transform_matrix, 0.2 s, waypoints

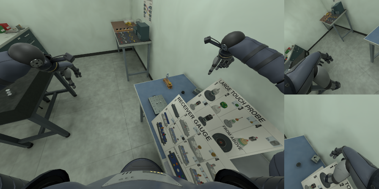R 621 -446 327, 1 0 -100, 64 -77 0, 66, tips 15 6 125, 24 88 126, 6 88 126, -10 40 66, -21 39 59. L 512 358 337, 0 0 -100, -99 -17 0, 73, tips 15 -3 125, 24 -91 126, 6 -91 126, -10 -40 66, -21 -39 59. Base. Head 0 50. Camera 120 -2 679, 65 0 -76, 0 -100 0
right matrix: 0.770 0.639 0.007 0.621 0.639 -0.770 0.004 -0.446 0.008 0.001 -1.000 0.327; gripper: 0.066; thumb: 0.015 0.006 0.125; index: 0.024 0.088 0.126; middle: 0.006 0.088 0.126; ring: -0.010 0.040 0.066; little: -0.021 0.039 0.059
left matrix: 0.171 -0.985 0.004 0.512 -0.985 -0.171 -0.003 0.358 0.003 -0.004 -1.000 0.337; gripper: 0.073; thumb: 0.015 -0.003 0.125; index: 0.024 -0.091 0.126; middle: 0.006 -0.091 0.126; ring: -0.010 -0.040 0.066; little: -0.021 -0.039 0.059
base: 0.000 0.000 0.000
head: -0.001 0.871

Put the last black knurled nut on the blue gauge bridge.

right matrix: 0.769 0.639 0.000 0.627 0.639 -0.769 0.002 -0.443 0.001 -0.001 -1.000 0.323; index: 0.024 0.087 0.126; little: -0.021 0.040 0.059
left matrix: 0.171 -0.985 -0.001 0.518 -0.985 -0.171 -0.005 0.360 0.005 0.001 -1.000 0.333; index: 0.024 -0.092 0.126; middle: 0.006 -0.092 0.126
base: 0.023 0.001 0.049
